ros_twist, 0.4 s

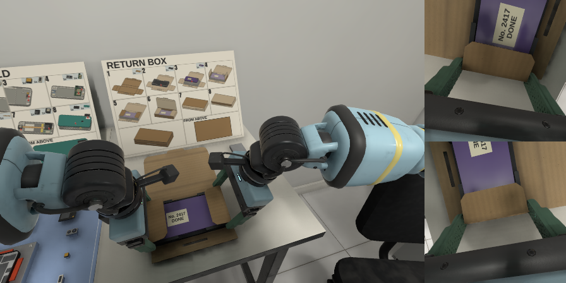R 498 -123 47, 21 37 -90, 97 4 24, 91. L 493 50 46, 24 -13 -96, -97 -2 -24, 91. Base. Camera 223 -22 444, 77 -20 -61, -25 -97 0

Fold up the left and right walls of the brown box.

right_twist: {linear: {x: 0.043, y: 0.000, z: -0.004}, angular: {x: -0.63, y: 1.00, z: -0.02}}
right_gripper: {position: 0.088}
left_twist: {linear: {x: 0.043, y: 0.002, z: -0.003}, angular: {x: -0.77, y: 0.98, z: 0.00}}
left_gripper: {position: 0.089}
cmd_vel: {linear: {x: 0.000, y: 0.000}, angular: {z: 0.000}}
